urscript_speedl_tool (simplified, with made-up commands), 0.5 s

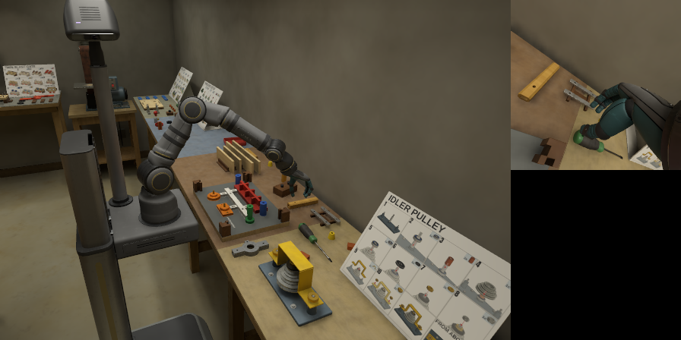R 180 629 1147, -1 100 1, 99 1 15, 35, tips 12 16 105, 18 63 106, 3 63 106. Base. Camera 765, 1 42 91, 100 -2 0

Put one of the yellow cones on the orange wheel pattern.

speedl(in_tool([-0.128, 0.131, 0.019, 0.00, -0.01, 0.23]), a=5)
rq_move(126)
set_thumb([0.000, -0.005, 0.000])
set_index([0.000, 0.003, 0.000])
set_middle([0.000, 0.004, 0.000])
set_base([0.000, 0.000, 0.000])
